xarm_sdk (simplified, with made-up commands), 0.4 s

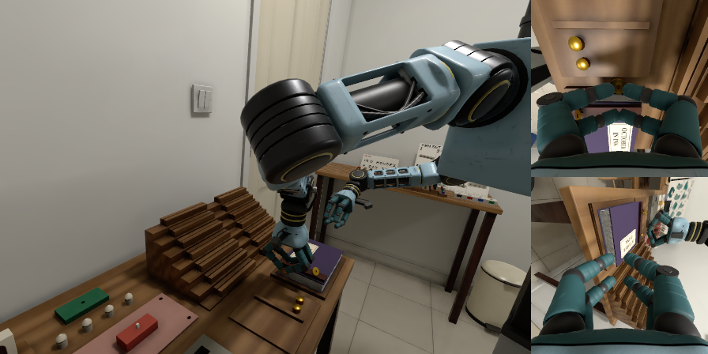R 406 32 90, -25 85 -47, -13 45 88, 12, tips 18 -14 131, 19 14 131, -19 14 131, -19 -14 131. L 309 302 53, 0 0 -100, 91 42 0, 8, tips 19 11 109, 19 -13 110, -19 -7 107, -19 6 108. Base. Camera -101 684 454, 78 -56 -28, -56 -83 8
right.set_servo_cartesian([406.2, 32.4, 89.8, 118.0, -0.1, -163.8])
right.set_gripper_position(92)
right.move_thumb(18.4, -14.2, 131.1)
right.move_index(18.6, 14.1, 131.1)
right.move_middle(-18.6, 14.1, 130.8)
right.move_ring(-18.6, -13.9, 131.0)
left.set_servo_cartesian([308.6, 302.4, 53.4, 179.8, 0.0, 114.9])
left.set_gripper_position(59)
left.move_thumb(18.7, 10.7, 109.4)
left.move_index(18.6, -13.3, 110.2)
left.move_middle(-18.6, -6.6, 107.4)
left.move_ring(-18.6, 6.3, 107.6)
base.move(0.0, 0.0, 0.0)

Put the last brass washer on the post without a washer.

right.set_servo_cartesian([406.5, 32.3, 89.6, 118.0, -0.2, -163.8])
right.set_gripper_position(94)
right.move_thumb(18.4, -14.1, 131.2)
right.move_index(18.6, 14.4, 131.2)
right.move_middle(-18.6, 14.5, 130.9)
right.move_ring(-18.6, -14.3, 131.1)
left.set_servo_cartesian([346.9, 237.0, 58.7, 180.0, 0.0, 114.8])
left.set_gripper_position(0)
left.move_thumb(18.7, 7.1, 107.2)
left.move_index(18.6, -7.7, 106.0)
left.move_middle(-18.6, -4.9, 106.1)
left.move_ring(-18.6, 4.6, 106.3)
